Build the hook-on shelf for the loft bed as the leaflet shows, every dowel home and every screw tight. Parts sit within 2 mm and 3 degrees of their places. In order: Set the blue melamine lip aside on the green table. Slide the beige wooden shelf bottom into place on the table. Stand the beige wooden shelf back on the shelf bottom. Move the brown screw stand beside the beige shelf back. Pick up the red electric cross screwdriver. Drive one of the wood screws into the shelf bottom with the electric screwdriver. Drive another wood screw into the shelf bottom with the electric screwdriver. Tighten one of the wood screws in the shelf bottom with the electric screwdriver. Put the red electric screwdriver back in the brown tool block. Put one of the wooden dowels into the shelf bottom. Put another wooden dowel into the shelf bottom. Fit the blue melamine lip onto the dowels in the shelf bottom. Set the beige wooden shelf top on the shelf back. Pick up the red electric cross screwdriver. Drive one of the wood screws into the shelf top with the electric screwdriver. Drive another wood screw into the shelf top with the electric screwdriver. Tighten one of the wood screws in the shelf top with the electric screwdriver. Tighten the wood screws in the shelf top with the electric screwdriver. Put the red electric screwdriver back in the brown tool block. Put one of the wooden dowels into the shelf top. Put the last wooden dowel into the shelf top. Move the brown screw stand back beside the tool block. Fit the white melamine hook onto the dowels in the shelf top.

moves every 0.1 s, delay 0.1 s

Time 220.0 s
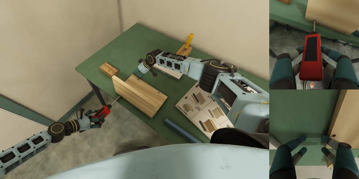C559 R508667380467591526439501421038t519472631i519526630m481528631r481472631e569586309 L452671304566556551574465442034t519521628i519471632m481477630r481521629e385594224 E488559

hold
hold
L507499505
hold
L507499506
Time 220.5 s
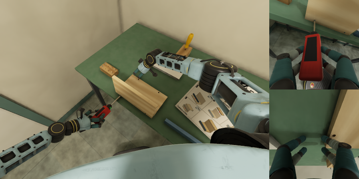C559 R508667380467591526439501421038t519472631i519526630m481528631r481472631e569586309 L452671304566556551574465442034t519521628i519470632m481477630r481520629e385594224 E488559

hold
Li500555462r500455467
hold
hold
hold
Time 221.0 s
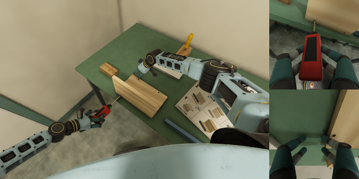C559 R508667380467591526439501421038t519472631i519526630m481528631r481472631e569586309 L452671305566556551574465443035t520521627i519470632m481477630r481520629e385594224 E488559

hold
L507499506
hold
hold
hold
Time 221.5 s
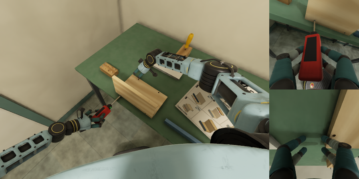C559 R508667380467591526439501421038t519472631i519526630m481528631r481472631e569586309 L453671305566556551574465443035t520521627i519470632m481477630r481520629e385594225 E488559

L507499506
hold
hold
hold
hold
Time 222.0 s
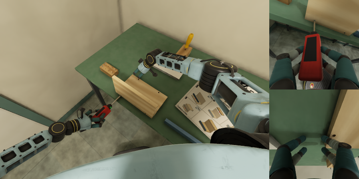C559 R508667380467591526439501421038t519472631i519526630m481528631r481472631e569586309 L453671305566556551574465443035t520521627i519470632m481477630r481520629e385594225 E488559

hold
L506499506
hold
hold
hold
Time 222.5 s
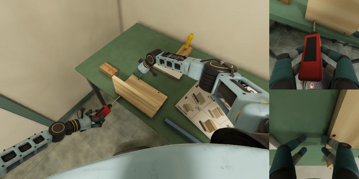C559 R508667380467591526439501421038t519472631i519526630m481528631r481472631e569586309 L453671305566556551574465443035t520521627i519470632m481477630r481519629e385594225 E488559

hold
hold
hold
hold
hold
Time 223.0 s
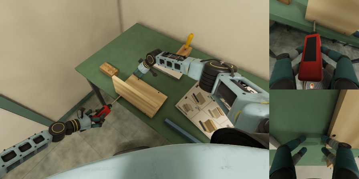C560 R508667380467591526439501421038t519472631i519526630m481528631r481472631e569586309 L453671305566556551574465443035t520520627i519470632m481477630r481519629e385594225 E488559

hold
hold
hold
hold
hold
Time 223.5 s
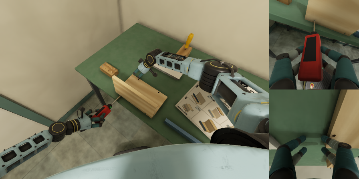C560 R508667380467591526439501421038t519472631i519526630m481528631r481472631e569586309 L453671305566556551574465443035t520520627i519469632m481477630r481519629e385594225 E488559

R493503491 L506499505
hold
hold
hold
hold
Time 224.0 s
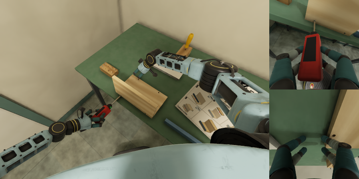C560 R508667380467591526439501421037t519472631i519525630m481528631r481472631e569586309 L453671305566556551574465443035t520520627i519469632m481477630r481518628e385594225 E488559

L506499506
hold
hold
L507500506
hold
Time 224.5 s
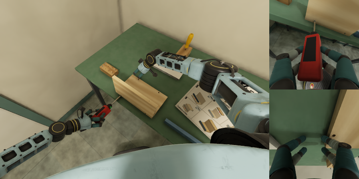C560 R508667380467591526439501421037t519472631i519525630m481528631r481472631e569586309 L453671305566556551574465443035t520520627i519469632m481477630r481518628e385594225 E488559

hold
Lt499470486r500458470
hold
L507498506
hold
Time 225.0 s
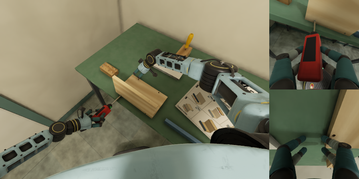C559 R508667380467591526439501421037t519472631i519525630m481528631r481472631e569586309 L453671305566555551574465443035t520520627i519469632m481477630r481518628e385594225 E488559

hold
hold
hold
hold
hold
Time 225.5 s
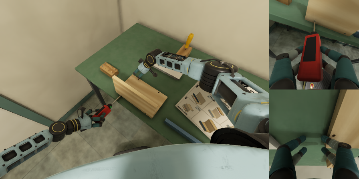C559 R508667380467591526439501421037t519472631i519525630m481528631r481472631e569586309 L453671305566556551574465443035t520520627i519469632m481477630r481518628e385594225 E488559

hold
hold
hold
hold
L507500505
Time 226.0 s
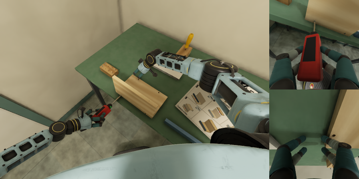C559 R508667380467591526439501421037t519472631i519525630m481528631r481472631e569586309 L453671305566555551574465443035t520520627i519469632m481477630r481517628e385594225 E488559

hold
hold
hold
R494503493
R495503494 L505499505
R495503495 L505499504
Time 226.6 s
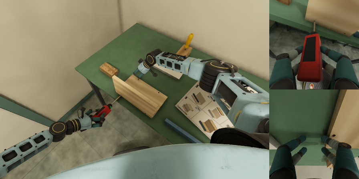C559 R508667380467591526439501421037t519472631i519525630m481528631r481472631e569586309 L453671305566555551574465443035t520520627i519469632m481477630r481517628e385594225 E488559

R496503496 L504500503
R497503498 L503500502
R497503498 L503500501
R497503498 L502500500
R497502497i500541494
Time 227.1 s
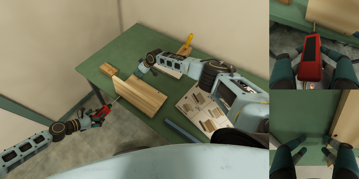C560 R509667381467591526439500421042t519472631i519530631m481528631r481472631e568586309 L453671305566555551574465443035t520520627i519469632m481477630r481517628e385594225 E488559

R497498497i500538494 L501499500
R498494498i500536494 L501499500
R499486499i500533495 L501499499
R501480500i500530496 L500499498
R501480500i500525496 L498497494
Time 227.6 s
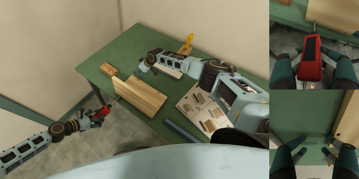C560 R509666381467591526439500421052t519472631i519540631m481528631r481472631e569586309 L452671304566555551574466442035t520520627i519469632m481477630r481517628e385594223 E488559

R501483500i500520497 L495495491
R501489499i500513498 L492492488
R501493499i500491501 L491490486
Ri500474502 L489486485
Ri500473501 L491485484
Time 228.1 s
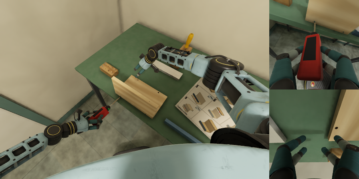C559 R510660382467591526438500421069t519472631i519557630m481528631r481472631e571583310 L450668302566556551574466442035t520520627i519469632m481477630r481516628e383591221 E488559

Ri500481500 L492486487
Ri500490499 L494488490
L496492494
hold
L500498498
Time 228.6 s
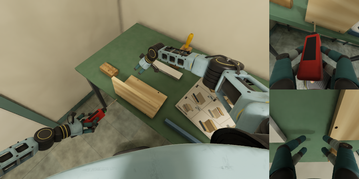C560 R510660382467591526438500421041t519472631i519529631m481528631r481472631e571583310 L446664297566556551574467441035t520520627i519469632m481477630r481516628e380585217 E488559

Ri500499500
hold
hold
R508492493499500498500 L508500493500499499500
R517484486497500496500e521487500 L517501487499499497500
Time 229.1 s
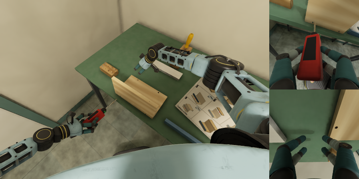C560 R510660382467591526438500421040t519472631i519528631m481528631r481472631e571583310 L446663296566556551574466441035t520520627i519469632m481477630r481516628e380585216 E488559

R530475476495500492500 L529501476499498495500
R540471468493500490500 L538501468498498494500
R548475463491499488500 L543501462498498494500
R552483460489499488500 L544501461497498494500
R553497459488499487500 L544501462497497493500
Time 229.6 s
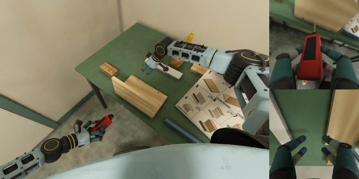C559 R524650371478596519438501421040t519472631i519528631m481528631r481472631e585576308 L459664285568552551573460444035t520521627i519469632m481477630r481516628e382588212 E488559

R553508459488499487500 L543501463497497493500
R551520460489499487500 L543502462498497493500t498469485m500548467r500461472
R548528461490499488500 L543503463498498494500
R537533468492499490500e510503491 L541505470498498494500
R525533475494500493500 L537507480
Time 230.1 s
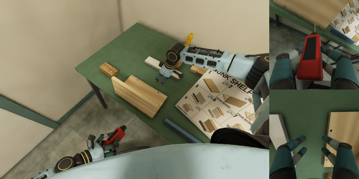C559 R545656355495600504439500420040t519472631i519528631m481528631r481472631e597573302 L477665270570548552571451449035t519521627i519469632m481477630r481515628e389594202 E488559

R511530485 L529509494499499497500
R503525491498500498500 L521511503
R498520495 L513510508
R497514497 L508508507
R498509497 L504504504
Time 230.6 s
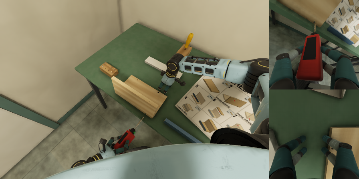C559 R549667349500600500440500420040t519472631i519528631m481528631r481472631e597576301 L488669269571546553570448451035t519521627i519469632m481477630r481514628e397602201 E488559

hold
hold
R500499499
hold
hold
Lt499469484m500548466r500463473
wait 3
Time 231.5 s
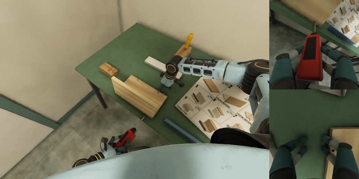C559 R548669349500600500440500420040t519472631i519528631m481528631r481472631e596577301 L489670270571546552570448451035t519521627i519469632m481477630r481514628e397603204 E488559

R498500498 L501499501501499500500
R497500497500500499500 L502500502501498499500
L503501503
L503502504502498499500
L504501504
L503500503
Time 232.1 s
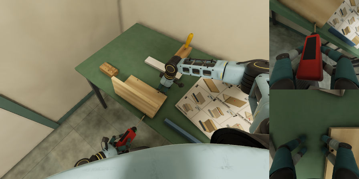C559 R548669349501600500440500420040t519472631i519528631m481528631r481472631e595578301 L490671271571545555570448451035t519521627i519469632m481477630r481514627e399605202 E488559

hold
L500499500
hold
Ri500501500
hold
hold
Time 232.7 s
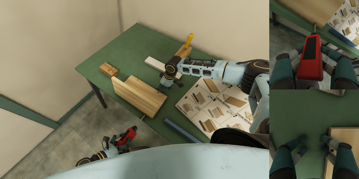C559 R548669349501600500440500420040t519472631i519528631m481528631r481472631e595578301 L490671272571545555571448452035t519521627i519469632m481477630r481514627e401606201 E488559

L500500499
L500500500r499463475
Rm500501500 L501500501
L501500501
L502500501
L502499501
Rm500501501 L502499501
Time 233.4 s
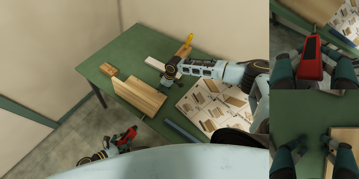C559 R548669348501600500440500420040t519472631i519528631m481528631r481472631e595578301 L491671273571545555571448452035t519521627i519469632m481477630r481514627e401606202 E488559

R499499499 L502499502
R498499498i500502501 L502499503t499468483m499548467
L503499504
R498500497m500503500 L503499504
L504499504
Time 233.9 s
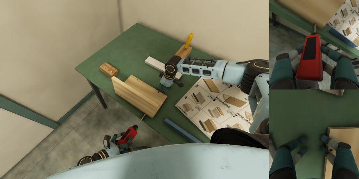C559 R547669349501600500440500420037t519472631i519525631m481525631r481472631e595578302 L491671274571545555571448452035t520521627i519469632m481477630r481514627e401607204 E488559

R498500496i500506501m500505500 L504499504
Ri500508501m500507501 L504499504
R498501496i500509501m500508501 L504499504
R498501495i500510501m500509501 Lm499548466r499465476
Ri500511501 L504499505
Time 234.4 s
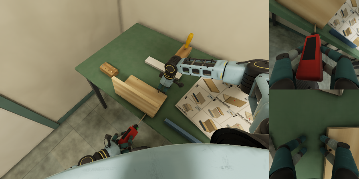C559 R547668349501600500440501420035t519472631i519523631m481524630r481472631e596578302 L492671274571545555570448452035t520520627i519469632m481477630r481513627e401607205 E488559

R497501495i500512501m500511501 L504499505
Ri500514501m500512501 L504499505501500500500t499470486r500463472
Ri500515501m500513501
Ri500517501m500515502
Ri500518502m500516502
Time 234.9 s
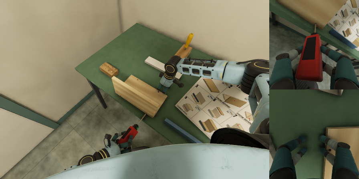C559 R547668349501600500439501420035t519472631i519523630m481523630r481472631e596578302 L492671275571544555570447453035t520520627i519469632m481477630r481512626e401607205 E488559

Ri500519502m500517502
Ri500520502m500517502
Ri500521501m500518501
Ri500522501m500519501
Ri500522501m500519501
Ri500523501m500519501
Ri500523501m500520501
Ri500524501m500520501
Rm500521501
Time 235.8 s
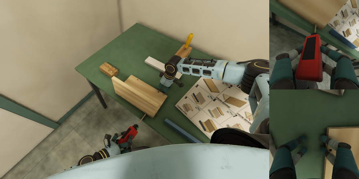C559 R548668349501600500439501420037t519472631i519525630m481526631r481472631e595578301 L492671275571544555570447453035t520520627i519469632m481477630r481511626e401607205 E488559

Ri500525501 L505499504
Ri500525501m500521501 L505499505
Ri500526501m500522501
R495502492 L505499506
Ri500526500 L506499507
Ri500526500m500522500 Lr500466475
Ri500527500 L507499507
Rm500523500
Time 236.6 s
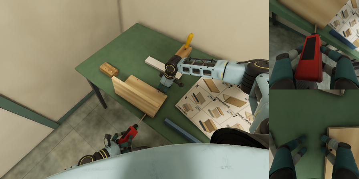C559 R548668349501600501439501421038t519472631i519526631m481527631r481472631e596577301 L492671275571544555570446453035t520520627i519468632m481477630r481511625e401607205 E488559

Ri500528500
L507499507
Ri500529499
Rm500524500
hold
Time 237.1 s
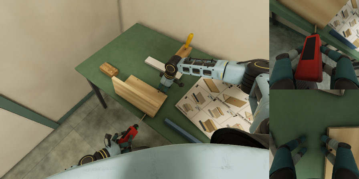C559 R548668349501600501439501421038t519472631i519526631m481527631r481472631e596577301 L492671275571544555570446453035t520520627i519468632m481477630r481511625e401607206 E488559

Ri500530499
hold
Ri500531499m500525499
hold
hold
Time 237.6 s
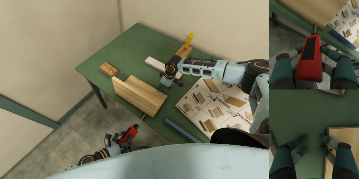C559 R548668349501600501439501420038t519472631i519526631m481527631r481472631e596577301 L493671275571544555570446453035t520520627i519468632m481477630r481510625e401607206 E488559

Ri500532498
Rm500525499
Ri500532498
Ri500532498
Ri500532498m500525500
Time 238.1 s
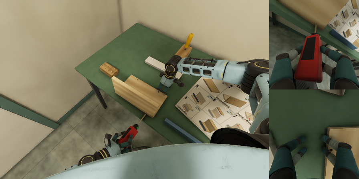C559 R548668349501600501439501421039t519472631i519527631m481528631r481472631e596577301 L492671275570544555570446454035t520519626i519468632m481477630r481510625e401607205 E488559

Ri500533498
hold
R494502490
Ri500533498m500525500 L507499506e501504511
R493502490 L507499507
R493502489i500534498 L508499507
L508499508
L509499508
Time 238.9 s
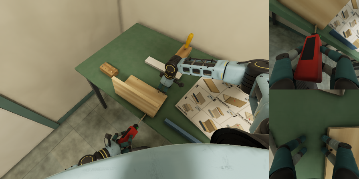C559 R548668349501600501439501421039t519472631i519527631m481528631r481472631e596577301 L493672275570544555570446454035t520519626i519467632m481477630r481509624e401608205 E488559

hold
Rm500526500 L509499508
Ri500536497 Li500559461r500469478
hold
hold
Rm500527500
Ri500537497
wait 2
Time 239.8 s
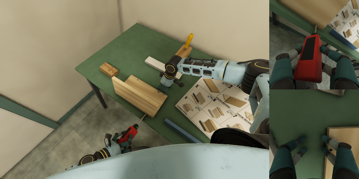C559 R548668349501600501439502421039t519472631i519527631m481527631r481472631e596577301 L493672275570544556570446454035t520519626i519467632m481477630r481508624e402608205 E488559

Ri500538497 L509499508
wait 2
Ri500539496m500528500 L508499507
R494502491 L508499506
R496502493 L507499505
R497502494i500539496 L506499504
R498503496 L505499502
R498503497 L504499501
